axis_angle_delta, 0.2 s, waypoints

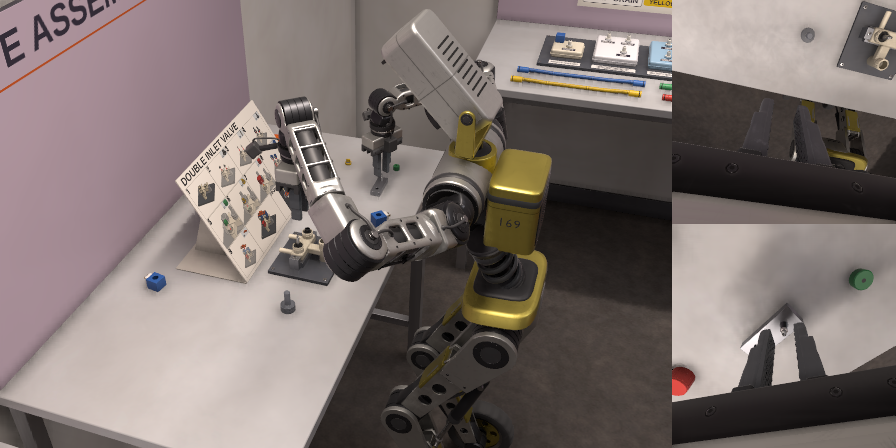R 344 -317 49, 0 0 -100, -49 -87 0, 22. L 319 301 322, 0 0 -100, 1 -100 0, 23. Base. Camera -211 1453 1190, 30 -76 -58, -94 -35 -2

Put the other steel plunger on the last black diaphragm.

right position: 0.0 0.0 -1.5
base: 0.0 0.0 0.0
